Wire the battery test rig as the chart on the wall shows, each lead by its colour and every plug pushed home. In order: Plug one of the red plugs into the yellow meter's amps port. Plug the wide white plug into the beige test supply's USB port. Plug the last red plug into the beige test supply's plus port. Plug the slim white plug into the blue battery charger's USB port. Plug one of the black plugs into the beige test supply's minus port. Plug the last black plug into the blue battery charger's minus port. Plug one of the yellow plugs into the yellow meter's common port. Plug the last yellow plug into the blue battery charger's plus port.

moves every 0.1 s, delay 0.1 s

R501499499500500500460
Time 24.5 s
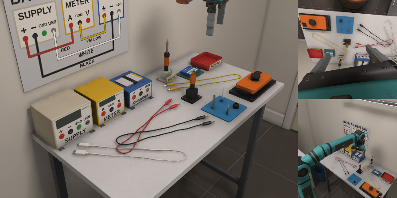C533 R558595501500600500457500410110

R494505498501506501460
R484515498502515503460
R470529498503526505460
R461541499504535506460
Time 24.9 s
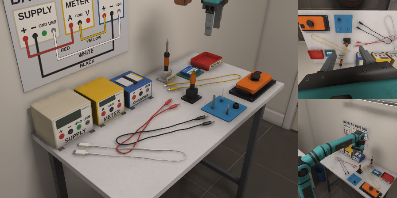C533 R554598501498600501448500415060

R456549500505540506470
R456554499507541506500
R459557499508541506500
R463559498509542505500
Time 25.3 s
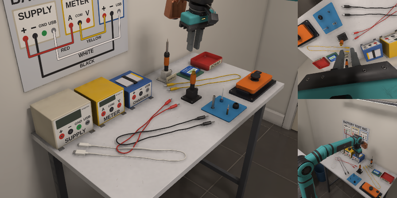C533 R541613502495600508418500443020

R467561497509542504500
R469562496509542503500
R474562496509541501500
R480560497509542500500
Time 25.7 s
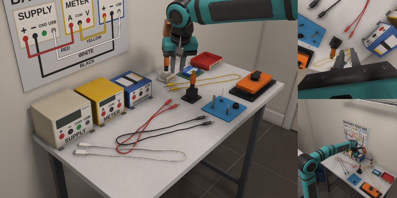C533 R528638502499598522400500496020

R486552499508540499500
R492542500508538499500
R496528500506530498500
R499517500504520498500
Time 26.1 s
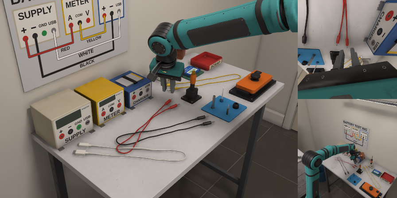C533 R523656502513595529410499543020

R500508499502510499500
R501503499
R501500499
hold
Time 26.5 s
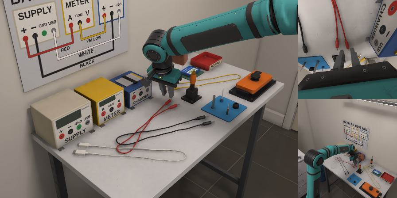C533 R522659502518594529416499554020

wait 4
R500499499500501500500
R501498499
hold
hold
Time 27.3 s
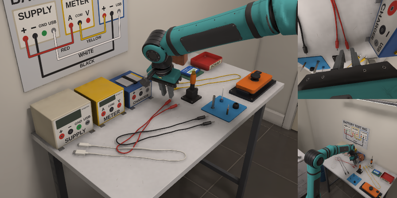C533 R522659502518594529416500555020

hold
R501500499
R501506500
R501514500500501500500
R500519500
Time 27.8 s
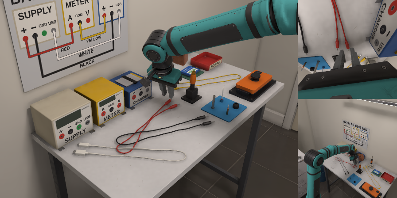C533 R523659502518594529416499555020

R500520499
R500515499500501500500
R501510500
hold
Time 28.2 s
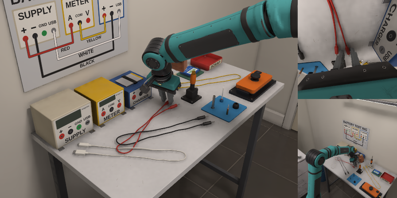C533 R522666502519594528417500556020

hold
hold
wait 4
R501500499500500500480
hold
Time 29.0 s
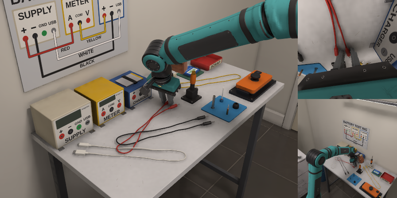C533 R523668502519594528417500556020

hold
hold
R499497498
R498491496
R492484489501495500500
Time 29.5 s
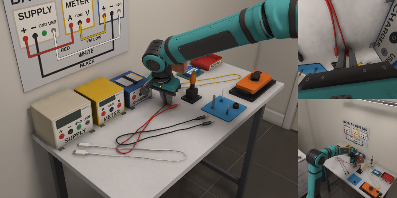C533 R523668502519594528417500556010

R484480478501485500500
R476480467500475500500
R470483460500466500500
R467487459500462501500
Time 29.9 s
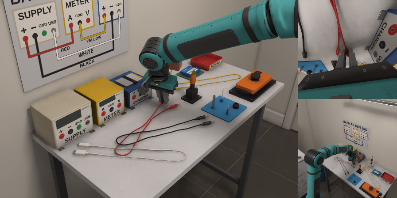C533 R519663498516594531412500548010

R465491459500460501500
R465493459499459501500
R465494458499459501500
R465494458499459501500
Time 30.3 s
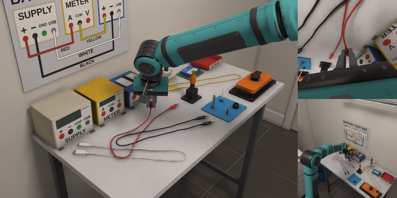C533 R505659483500594535400501498010

R463496459500460501500
R461498462500460501500
R458501464499462501500
R458501472499469501500
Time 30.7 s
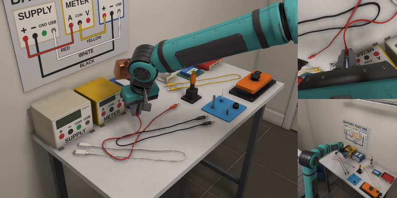C533 R491658469484594531413501451010

R460502483499478501500
R467501495499488501500
R477500504
R487499506
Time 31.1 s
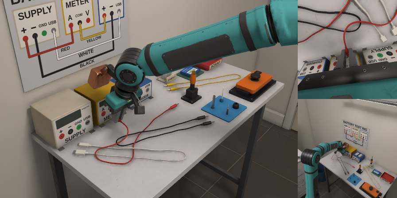C533 R477659462475594524431500427010

hold
hold
hold
hold
hold
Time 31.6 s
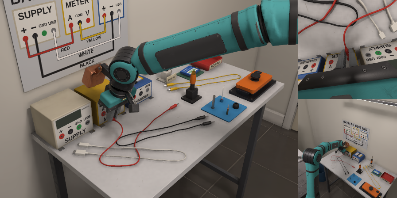C533 R474659464475594523432500427010

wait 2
R500499501
hold
R499499502
R498499502
R496499504501499500500
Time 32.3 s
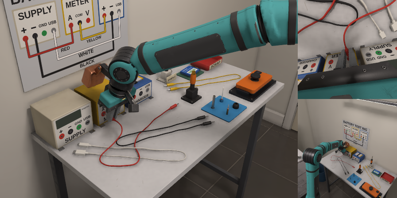C533 R473659464475594523432500427010

R495499505
hold
hold
hold
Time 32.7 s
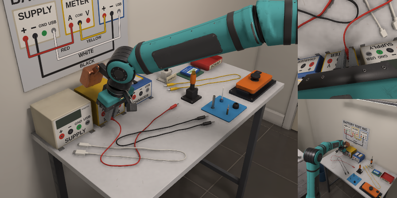C533 R472659465475594523433500426010

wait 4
R498497502
R496497504
R494497505
R493497506
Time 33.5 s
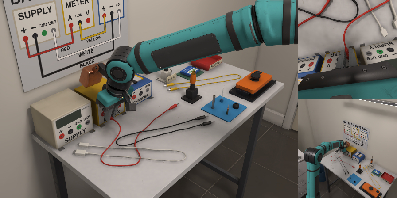C533 R471659466475594523433500426010

R493497506
R493497506
R494497505
hold
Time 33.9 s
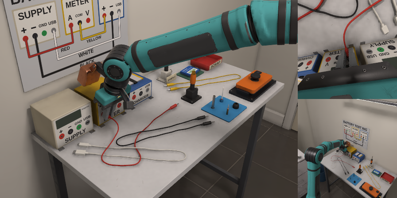C533 R470659468476594523433500426010

R499497501501500502500
R501497500
R501497499
hold
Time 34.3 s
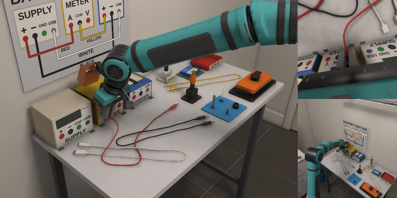C533 R469659468475594523432500426010

hold
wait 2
R501497500500500501516
hold
hold
